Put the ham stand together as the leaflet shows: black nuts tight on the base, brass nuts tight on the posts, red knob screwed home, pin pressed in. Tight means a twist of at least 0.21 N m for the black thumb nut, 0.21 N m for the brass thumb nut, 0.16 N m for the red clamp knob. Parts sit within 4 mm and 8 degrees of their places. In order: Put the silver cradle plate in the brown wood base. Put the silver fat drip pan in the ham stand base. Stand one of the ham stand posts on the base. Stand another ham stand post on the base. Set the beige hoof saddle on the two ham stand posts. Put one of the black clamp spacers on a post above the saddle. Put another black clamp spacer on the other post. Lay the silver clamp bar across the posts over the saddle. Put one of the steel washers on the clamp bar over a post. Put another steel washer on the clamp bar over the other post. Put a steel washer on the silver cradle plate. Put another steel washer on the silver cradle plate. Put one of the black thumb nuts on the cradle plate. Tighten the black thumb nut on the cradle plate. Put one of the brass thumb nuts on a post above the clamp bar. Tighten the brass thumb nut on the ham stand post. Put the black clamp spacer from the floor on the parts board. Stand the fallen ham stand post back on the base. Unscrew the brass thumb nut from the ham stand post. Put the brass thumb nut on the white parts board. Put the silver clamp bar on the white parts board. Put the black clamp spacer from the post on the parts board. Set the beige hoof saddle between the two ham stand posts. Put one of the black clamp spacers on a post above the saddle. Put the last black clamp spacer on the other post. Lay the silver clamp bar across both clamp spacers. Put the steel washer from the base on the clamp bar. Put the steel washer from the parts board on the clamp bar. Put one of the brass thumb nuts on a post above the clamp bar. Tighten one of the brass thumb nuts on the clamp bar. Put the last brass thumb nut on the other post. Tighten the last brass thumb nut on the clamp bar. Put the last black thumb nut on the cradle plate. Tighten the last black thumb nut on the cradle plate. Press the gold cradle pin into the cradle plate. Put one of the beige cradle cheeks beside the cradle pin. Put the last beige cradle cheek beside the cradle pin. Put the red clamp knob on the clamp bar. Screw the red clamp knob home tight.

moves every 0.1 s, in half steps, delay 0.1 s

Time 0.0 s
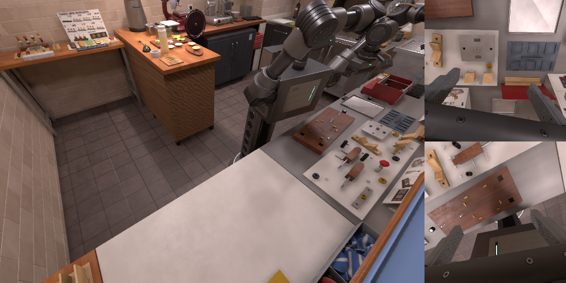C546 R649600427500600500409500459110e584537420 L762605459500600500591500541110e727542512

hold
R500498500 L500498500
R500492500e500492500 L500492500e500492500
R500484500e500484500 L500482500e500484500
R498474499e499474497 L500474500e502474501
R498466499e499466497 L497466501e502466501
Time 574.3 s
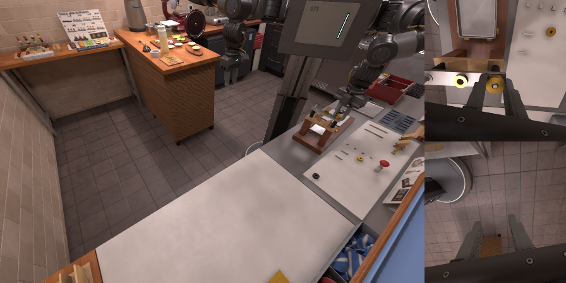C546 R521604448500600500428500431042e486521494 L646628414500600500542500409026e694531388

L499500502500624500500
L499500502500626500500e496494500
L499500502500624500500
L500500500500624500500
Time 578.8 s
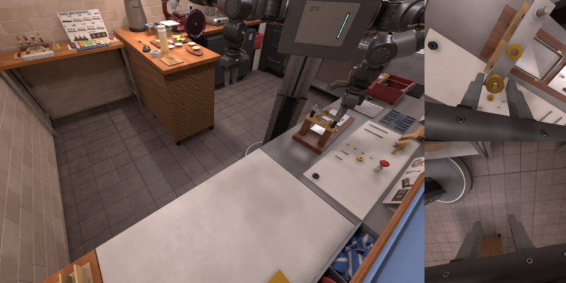C546 R521604448500600500428500431042e486521494 L646628414500600500545500589036e692528388

L499500502500376500500
L500500500500376500500
L500500500500376500500e500500500
L500500500500374500500
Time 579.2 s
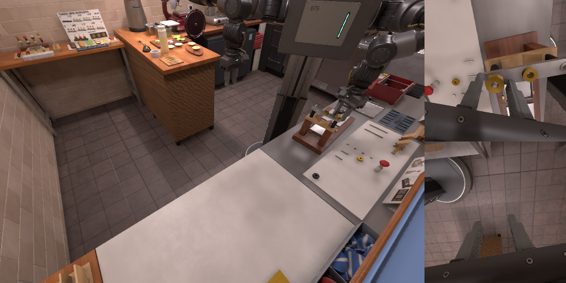C546 R521604448500600500428500431042e486521494 L646628414500600500464500593036e692529388

L500498500500376500500
L499498502500376500500
L502500501500376500500e500500500
L502500501500376500500
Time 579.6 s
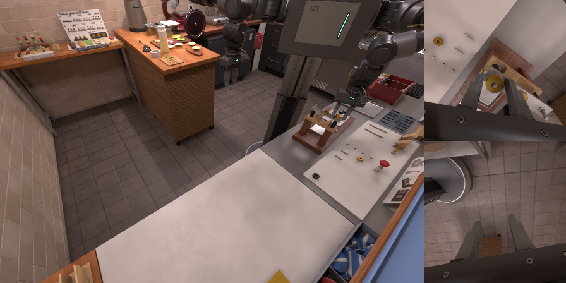C546 R521604448500600500428500431042e486521494 L646628414500600500407500536036e693529388

L500500500500376500500
L500500500500376500500
L500500500500374500500e500502500
L500500500500376500500
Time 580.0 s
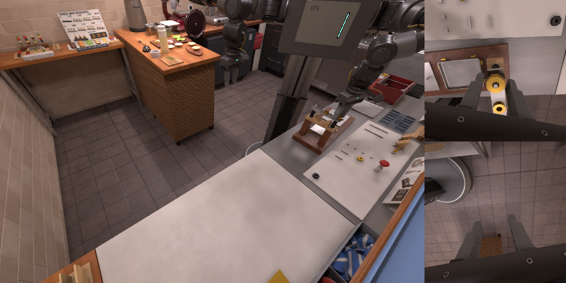C546 R521604448500600500428500431042e486521494 L646628414500600500411500454036e693530388

L500500500500374500500
L499500502500376500500e498500499
L500500500500376500500
L500500500500376500500
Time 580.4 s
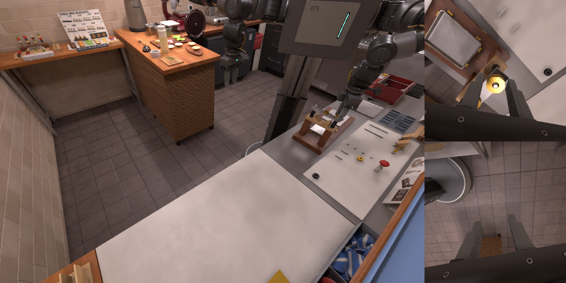C546 R521604448500600500428500431042e486521494 L646628414500600500475500403036e693530388

L502500501502374501500
L502500501500400500463
L502500501500446500500
hold
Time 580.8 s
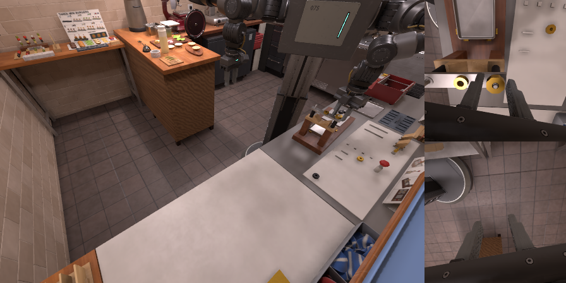C546 R521604448500600500428500431042e486521494 L646628414500600500551500414036e694532388

hold
hold
hold
L500500500500524500500e497492501
L500500500500566500500
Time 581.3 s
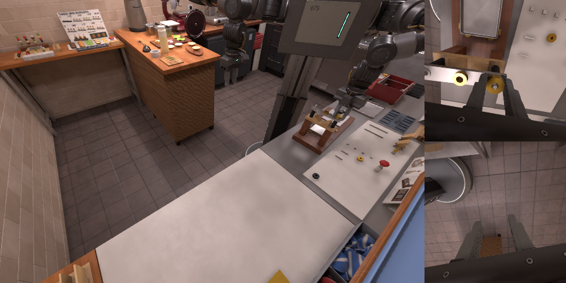C546 R521604448500600500428500431042e486521494 L646628414500600500557500418026e694532388

L500500500500602500500
L500500500500620500500
L500500500500622500500e497494501
L499500502500622500500
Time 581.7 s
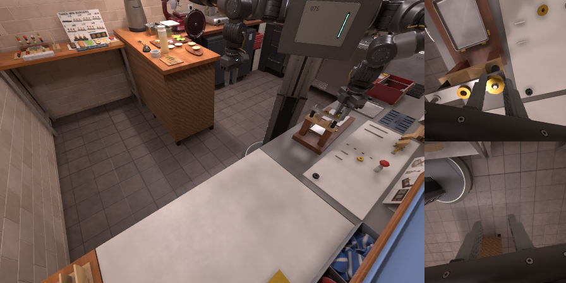C546 R521604448500600500428500431042e486521494 L646628414500600500504500400026e693531388

L499500502500622500500
L499500502500620500500
L499500502500620500500e497496501
L499500502500622500500
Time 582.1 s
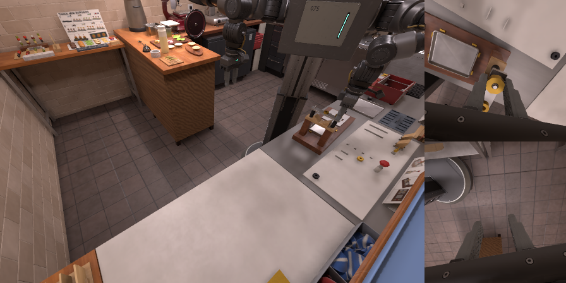C546 R521604448500600500428500431042e486521494 L646628414500600499430500428026e693530388

L499500502500622500500
L499500502500620500500e500494500
L500500500500620500500
L502500501500620500500
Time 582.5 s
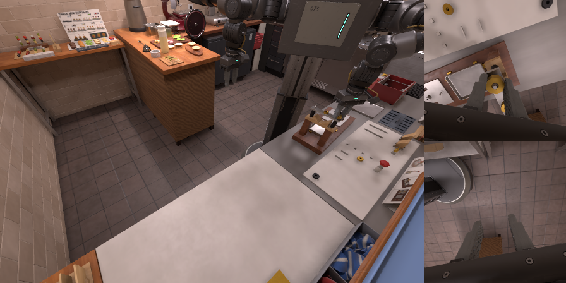C546 R522604448500600500428500431042e486521494 L646628414500600499400500502026e693530388

L502500501500614500500e500494500
L501500503500602500500
L499500502500588500500
L499500502500574500500
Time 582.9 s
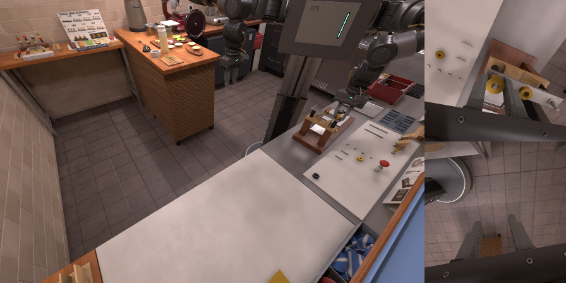C546 R521604448500600500428500431042e486521494 L646628414499600500428500570026e693528388

L500500500500562500500
L500500500500550500500
L500500500500534500500
hold
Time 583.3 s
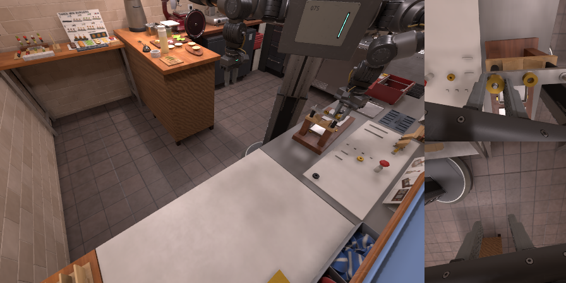C546 R521604448500600500428500431042e486521494 L646628414499600500464500593026e693529388

L500500500500506500500
hold
hold
L501500503500502500515
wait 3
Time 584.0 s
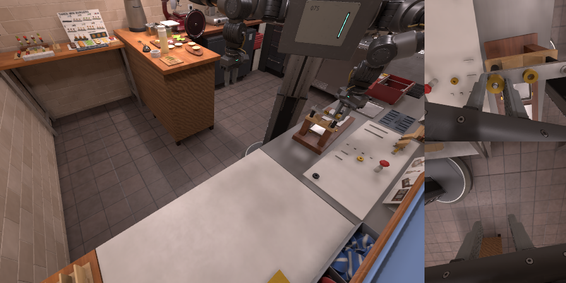C546 R521604448500600500428500431042e486521494 L646628414499600500471500596026e693529388

hold
L500500500
hold
hold
L500490500
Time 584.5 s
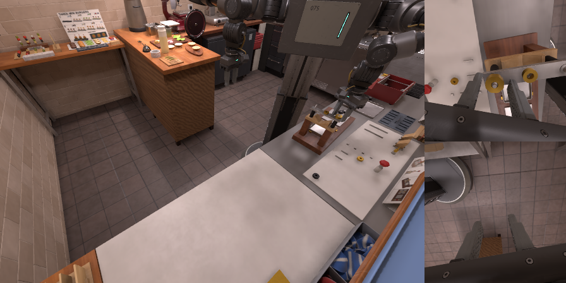C546 R521604448500600500428500431042e486521494 L646628414500600500471500596041e692529388

L500474500
L505454498500494500505
L518436492500484500500e530442512
L537444483500468500500e553444513
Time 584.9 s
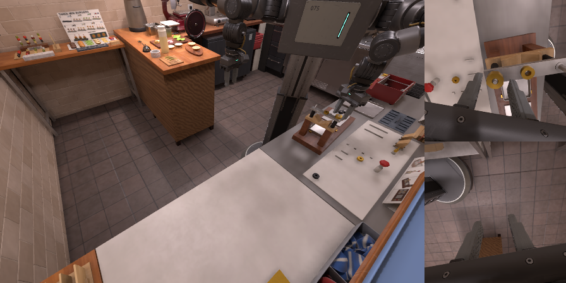C546 R521604448500600500428500431042e486521494 L646624414499600500470500595041e694525389

L556470473500450500497e572472510
L569508468500436500500
L576536462500432500500
L574562461500432500500
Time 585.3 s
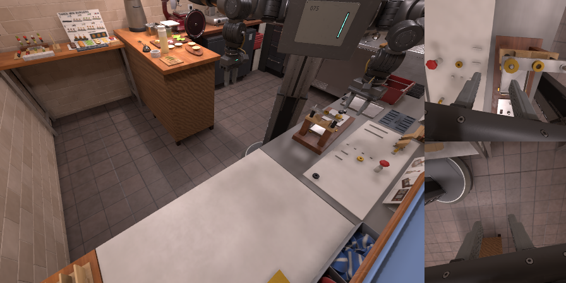C546 R521604448500600500428500431042e486521494 L656617410499600499444500583043e706519391

L570578466500436500500
L565588468500438500500
L562592471500442500500e559566509
L557596472500446500500
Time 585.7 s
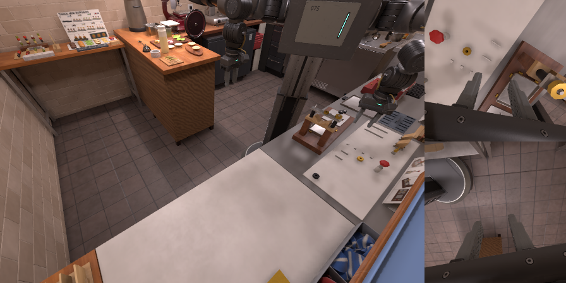C546 R522604448500600500428500431042e486521494 L670631403499600500414500550043e721531391

L557598472500448500500
L555598473500450500500e550584521
L554598475498450499500e547584524
L549596477498456499500e535572521
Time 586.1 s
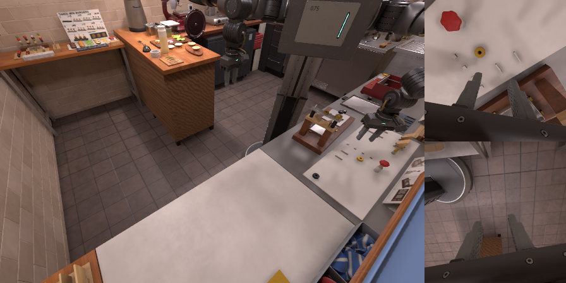C546 R521604448500600500428500431042e486521494 L681650397500600500401500516043e731545394

L541592480497462501500
L528580485499474502500
L514558493500486500500
L503534497
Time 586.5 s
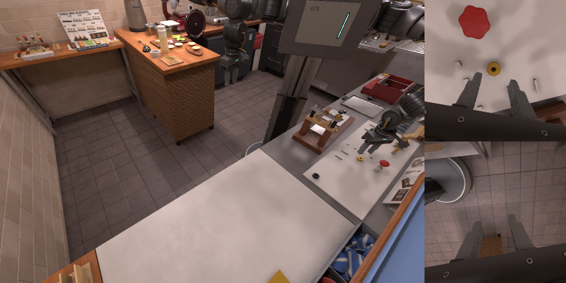C546 R522604448500600500428500431042e486521494 L689668393500600500400500490043e736558398

L500514500
hold
L497500501
hold
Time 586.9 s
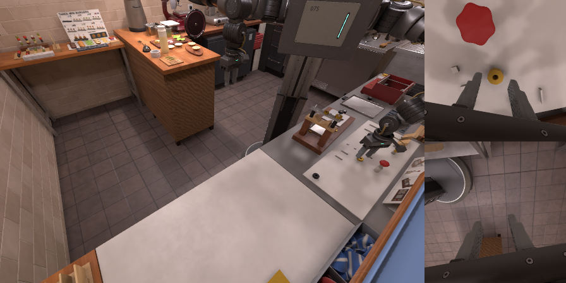C546 R521604448500600500428500431042e486521494 L690673393500600500401500488043e735561398

L500502500
L500512500
L500524500
L500532500
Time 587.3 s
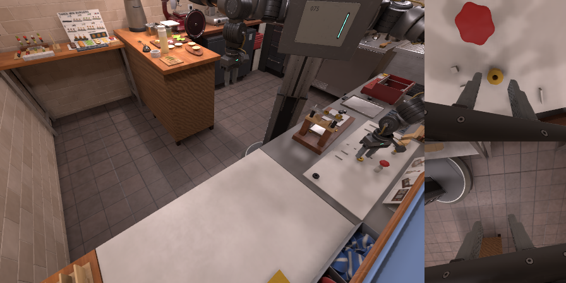C546 R522604448500600500428500431042e486521494 L690674393500600500401500488043e735562398

L500530500
L500518500
hold
hold
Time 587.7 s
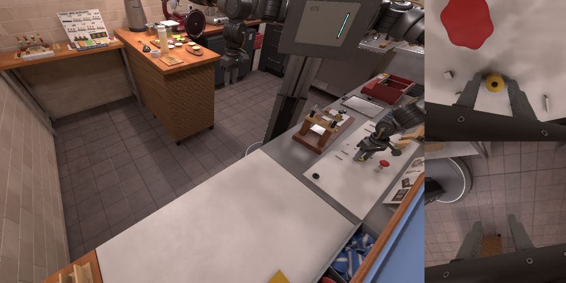C546 R522604448500600500428500431042e486521494 L689679393500600500401500488043e733566398

L500500500497500501460
L500500500497500501460
L500500500500500500460
L500498500500500500462
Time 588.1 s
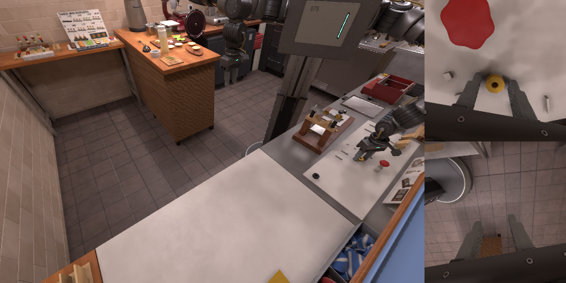C546 R521604448500600500428500431042e486521494 L689679393500600499401500488038e733566398

hold
L500500500500500500500
L500500500
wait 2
L500482500
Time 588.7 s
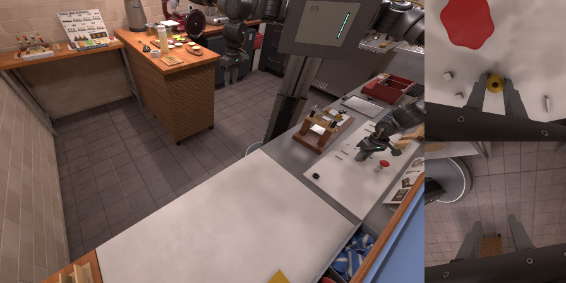C546 R521604448500600500428500431042e486521494 L689679393500600499401500488026e733566398

L498462504500498500500
L489434515500492500500e509460495
L479418535500482500500e506450492
L462406556500470500500
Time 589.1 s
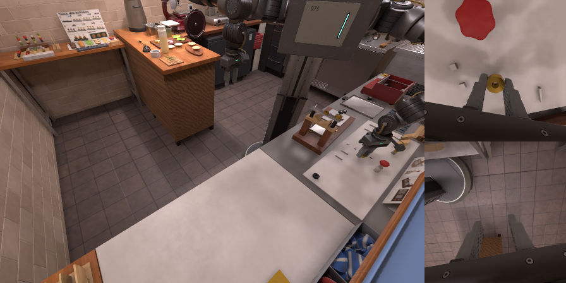C546 R522604448500600500428500431042e486521494 L688671394499600499401499485026e735562398

L451404571503462499500
L438400578503456499500
L434402577503454499500
L431404573500452500500e409446465
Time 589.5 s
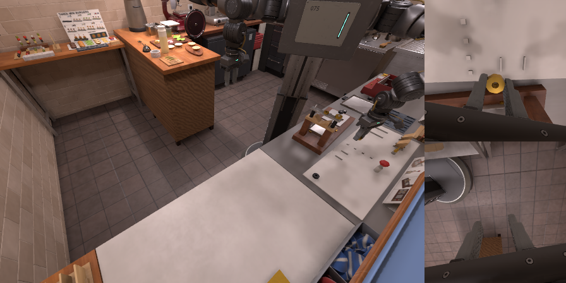C546 R522604448500600500428500431042e486521494 L678652408499600499408499460026e731553395

L426404569501452498500e383434463
Re500502500 L419404566501450498500e365424470
L411408565503448499500e347402482
L401416561502444501500e337394502
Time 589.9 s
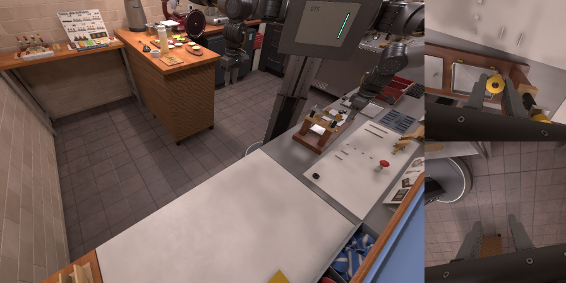C546 R522604448500600500428500431042e486521494 L664633420500600499426499433026e711541388

L393428555500442500500e338400515
L384446552501440498500e345430529
L377460547503440499500e362452536
L383480536502444501500e386476535
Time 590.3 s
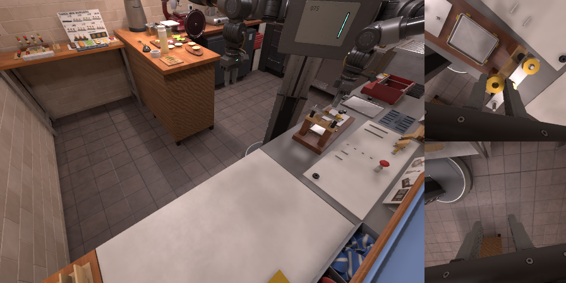C546 R521604448500600500428500431042e486521494 L643620431501600499457499410026e680523390

L396494526501450503500
L434512514499468502500
L467522506500484500500
L491518501
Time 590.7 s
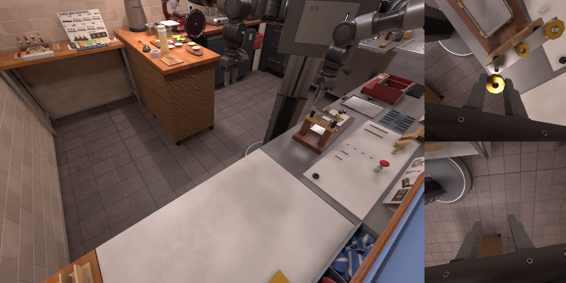C546 R521604448500600500428500431042e486521494 L625620435501600499484499401026e661521396

hold
hold
hold
hold
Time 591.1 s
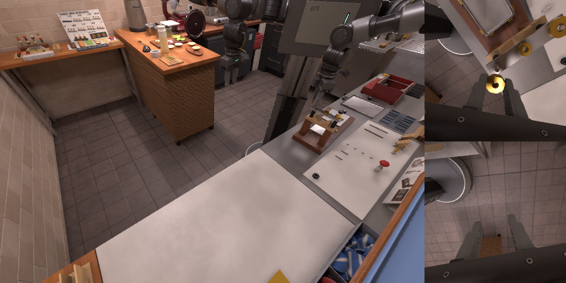C546 R522604448500600500428500431042e486521494 L625622435501600499486499401026e659523396

L512502498
L522506498
L525508497500498500500
L518508499
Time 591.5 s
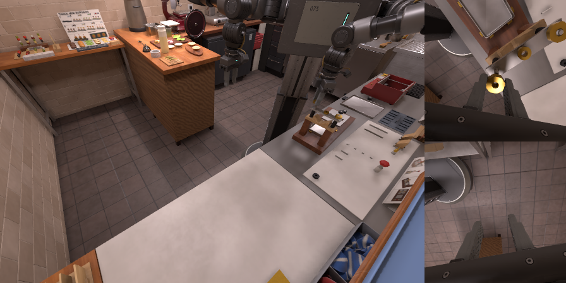C546 R521604448500600500428500431042e486521494 L627622435501600499485499401026e661523396

L510506497
hold
hold
hold
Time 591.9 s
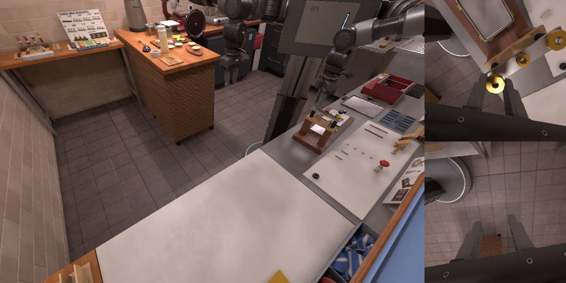C546 R521604448500600500428500431042e486521494 L629623435501600499486499401026e662525395

hold
L500500500
L498502499500502500500
L497504501501502498500
L499508502
